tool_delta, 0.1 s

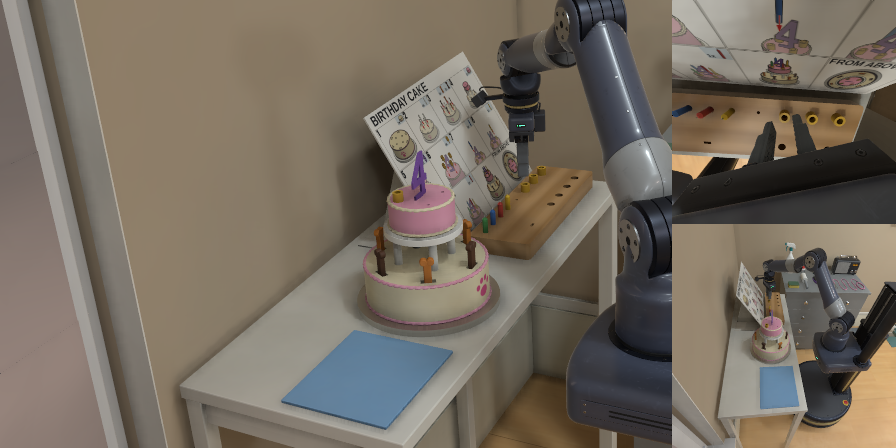R 285 816 1984, 0 100 0, 17 0 99, 26. Base. Camera 1740, -4 41 91, 99 11 0

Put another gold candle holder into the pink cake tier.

R498501515500500500500 B500500500
